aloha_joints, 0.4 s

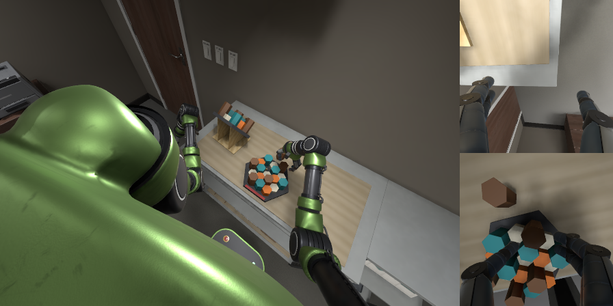R joints -25 25 86 30 -86 128, 581 64 138, 5 -3 -100, -16 -99 3, 56, tips 0 -37 146, 12 36 147, -12 36 147. L joints 45 17 89 -37 -114 -64, 390 622 87, 15 19 -97, -98 18 -11, 126, tips 0 75 145, 12 -74 147, -12 -74 147. Torso joints 717. Base. Camera 89 46 849, 42 34 -84, 62 -78 0
[0.788, 0.303, 1.557, -0.642, -1.988, -1.110, 1.00, 0.000, 0.075, 0.145, 0.012, -0.074, 0.147, -0.012, -0.074, 0.147, -0.435, 0.436, 1.508, 0.516, -1.496, 2.228, 0.44, 0.000, -0.037, 0.146, 0.012, 0.036, 0.147, -0.012, 0.036, 0.147, 0.717, 0.000, 0.000, 0.000]

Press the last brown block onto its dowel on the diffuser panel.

[0.789, 0.301, 1.561, -0.642, -1.989, -1.112, 1.00, 0.000, 0.075, 0.145, 0.012, -0.074, 0.147, -0.012, -0.074, 0.147, -0.438, 0.730, 1.008, 0.497, -1.249, 2.303, 0.44, 0.000, -0.037, 0.146, 0.012, 0.036, 0.147, -0.012, 0.036, 0.147, 0.717, 0.000, 0.000, 0.000]
